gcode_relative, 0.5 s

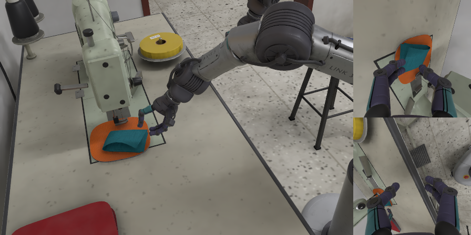R 417 -22 112, 39 16 -91, -84 -35 -42, 39, tips 0 -25 96, 8 25 97, -8 25 97. L 511 294 60, 58 34 -74, 64 37 67, 20, tips 0 16 96, 8 -15 97, -8 -15 97. Camera 109 777 594, 42 -64 -64, -87 -48 -10

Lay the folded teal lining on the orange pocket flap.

T1 G91 G1 X0.0 Y0.0 Z0.0 A0.0 B0.0 C0.0 S39.8
T2 G91 G1 X23.9 Y8.9 Z2.7 A2.2 B-4.2 C-5.2 S19.9
